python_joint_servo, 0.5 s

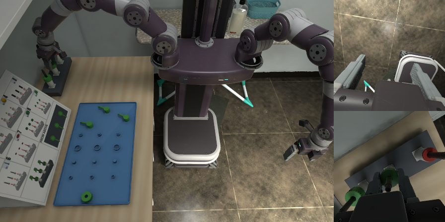R joints 92 40 18 69 -7 37 21, 30 -745 894, -8 -26 -96, -95 31 0, 34. L joints 26 39 33 78 1 31 -27, 450 371 777, 0 0 -100, 0 -100 0, 94. Torso joints 650. Base. Camera 839 -182 1633, -59 0 -81, -1 100 1
right.servo_j([1.607, 0.705, 0.306, 1.210, -0.115, 0.650, 0.361])
right.gripper.move(0.034)
left.servo_j([0.454, 0.672, 0.574, 1.358, 0.012, 0.537, -0.465])
left.gripper.move(0.094)
torso.move(0.650)
base.move(0.000, 0.000, 0.000)

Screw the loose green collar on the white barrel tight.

right.servo_j([1.539, 0.803, 0.266, 1.071, -0.308, 0.868, 1.216])
right.gripper.move(0.048)
left.servo_j([0.455, 0.673, 0.573, 1.358, 0.013, 0.537, -0.467])
